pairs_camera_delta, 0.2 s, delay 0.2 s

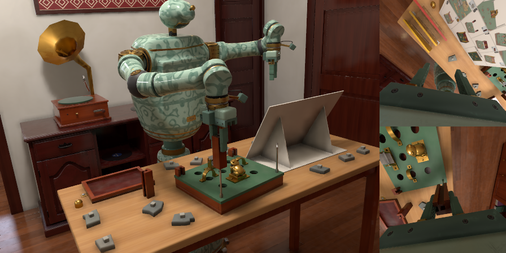R 88 57 955, 7 95 29, 60 19 -78, 29. L 393 -236 1514, 6 96 29, -40 29 -87, 62. Base. Camera 555, -6 -96 -29

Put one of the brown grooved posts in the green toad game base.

R: position x=+2 y=+36 z=+10 grip=-29 | L: position x=+0 y=+0 z=+0
